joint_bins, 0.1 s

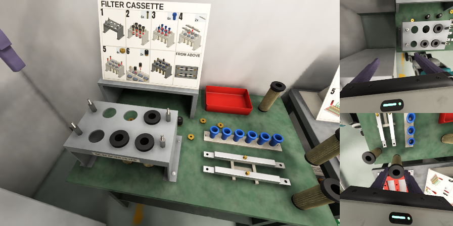R joints 118 76 -115 102 -91 98 -44, 402 -475 240, -6 -17 -98, 93 -37 1, 57. L joints -18 125 35 93 125 -99 23, 400 389 428, 0 0 -100, 0 -100 0, 128. Torso joints 407. Base. Head 3 49. Camera 148 4 592, 65 4 -76, 5 -100 0

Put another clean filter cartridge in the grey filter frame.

128 128 128 128 128 128 128 94 128 128 128 128 128 128 128 255 128 128 128 129 128 128
